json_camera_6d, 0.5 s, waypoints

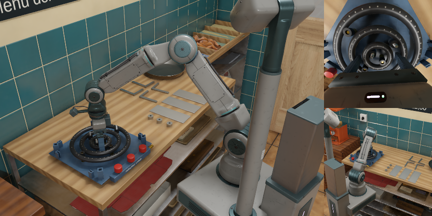R -244 131 1294, 0 85 53, -24 -51 82, 100. Base. Camera 845, 0 -85 -53
{"arm": {"position": [-0.244, 0.131, 1.294], "rotation": [-0.970, 0.126, -0.207, -0.243, -0.512, 0.824], "gripper": 0.100}, "base": [0.000, 0.000, 0.000]}

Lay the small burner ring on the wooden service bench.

{"arm": {"position": [-0.245, 0.118, 1.286], "rotation": [-0.970, 0.126, -0.208, -0.243, -0.512, 0.824], "gripper": 0.082}, "base": [0.000, 0.000, -0.001]}
